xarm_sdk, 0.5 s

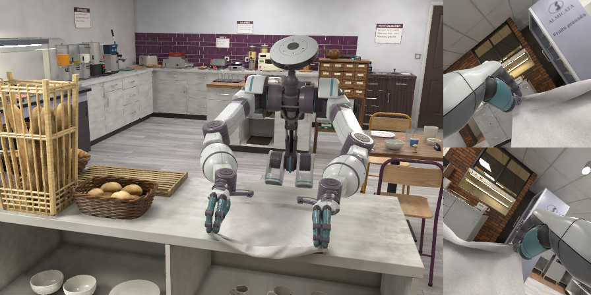R 1183 -126 985, 72 1 -70, 70 1 72, 0, tips 22 55 150, 30 68 153, 6 69 153. L 1185 199 983, 72 0 -69, -69 0 -72, 0, tips 21 -54 151, 30 -69 154, 6 -67 152. Camera 2397 190 1599, -94 -23 -27, -24 97 1
right.set_servo_cartesian([1182.9, -126.5, 984.8, 134.3, 0.0, 90.5])
right.set_gripper_position(0)
right.move_thumb(21.5, 55.1, 150.2)
right.move_index(29.8, 67.7, 152.8)
right.move_middle(6.3, 69.2, 152.9)
left.set_servo_cartesian([1184.7, 199.0, 982.8, -134.0, 0.4, -90.0])
left.set_gripper_position(0)
left.move_thumb(21.4, -53.9, 150.8)
left.move_index(29.9, -69.3, 153.8)
left.move_middle(5.7, -67.2, 152.3)

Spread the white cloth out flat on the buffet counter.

right.set_servo_cartesian([1183.9, -126.0, 965.3, 134.3, 0.0, 90.5])
right.move_thumb(23.5, 63.9, 146.9)
right.move_index(29.4, 60.6, 150.0)
right.move_middle(6.1, 66.5, 151.6)
left.set_servo_cartesian([1186.6, 198.7, 963.1, -134.0, 0.4, -90.0])
left.move_thumb(22.9, -64.6, 146.7)
left.move_index(29.3, -59.3, 149.9)
left.move_middle(5.8, -65.7, 151.5)
